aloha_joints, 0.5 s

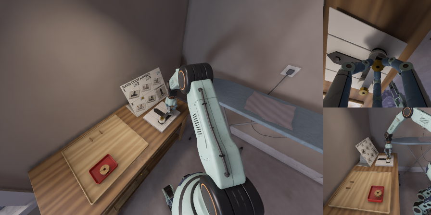R joints 14 49 81 3 42 145, 553 -137 81, 0 1 -100, -95 -32 0, 23, tips 0 -18 146, 18 10 146, -16 10 146. Torso joints 282. Base. Camera 43 178 790, 60 -27 -75, -42 -91 0
[0.236, 0.861, 1.419, 0.058, 0.738, 2.539, 0.16, 0.000, -0.018, 0.146, 0.018, 0.010, 0.146, -0.016, 0.010, 0.146, 0.282, 0.000, 0.000, 0.000]

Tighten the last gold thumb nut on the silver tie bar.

[0.237, 0.861, 1.418, 0.052, 0.739, 2.687, 0.05, 0.000, -0.006, 0.141, 0.003, 0.002, 0.138, -0.001, 0.003, 0.139, 0.282, 0.000, 0.000, 0.000]
